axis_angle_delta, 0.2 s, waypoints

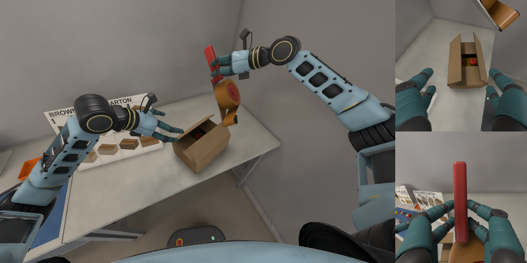R 624 -132 1250, 57 68 -46, 57 -73 -37, 15, tips 18 -16 129, 19 15 130, -19 15 131, -19 -16 131. L 460 63 1131, 41 -58 -70, -81 -58 0, 98, tips 18 57 131, 19 -57 131, -19 -57 131, -19 57 131. Base. Head -6 50. Camera 131 -9 1483, 64 -7 -77, -10 -99 0

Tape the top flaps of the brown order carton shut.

right position: 2.7 -6.9 0.0; rotation: 0.73 -0.44 -0.53 12.4; gripper: 0.0; thumb: 0.0 2.7 -1.4; index: 0.0 -4.4 -3.6; middle: 0.0 -4.4 -3.4; ring: 0.0 4.6 -3.7
left position: 0.4 -1.7 -1.1; rotation: -0.73 -0.68 0.03 0.1; gripper: 9.9; thumb: 0.0 0.0 0.0; index: 0.0 0.0 0.0; middle: 0.0 0.0 0.0; ring: 0.0 0.0 -0.1
base: 0.0 0.0 0.0
